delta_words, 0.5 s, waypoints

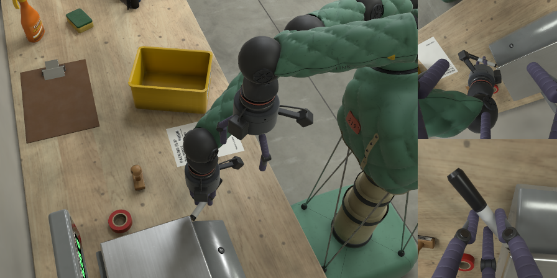R -17 1055 582, 1 100 2, 84 0 -55, 25. L 84 772 545, 0 100 0, 33 0 -94, 102. Camera 1149, 0 81 59, 100 0 0

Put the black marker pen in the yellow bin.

R left 15 up 27 away 53 tipnear 1 cw 8 tipleft 1 close 25 L right 7 down 10 away 6 tipnear 1 cw 3 tipleft 1
